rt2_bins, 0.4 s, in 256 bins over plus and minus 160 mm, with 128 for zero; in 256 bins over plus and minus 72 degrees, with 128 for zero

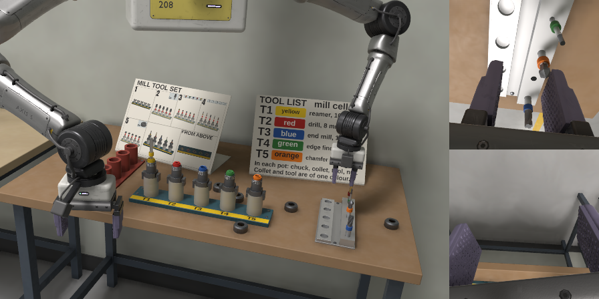R 481 -270 240, 1 0 -100, -25 -97 0, 94. L 171 465 140, 0 0 -100, 50 87 0, 40. Base. Camera 1295 -259 736, -89 27 -38, 27 96 6

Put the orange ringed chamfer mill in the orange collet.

0 128 128 128 128 128 128 0 136 147 103 128 128 128 147 128 128 128
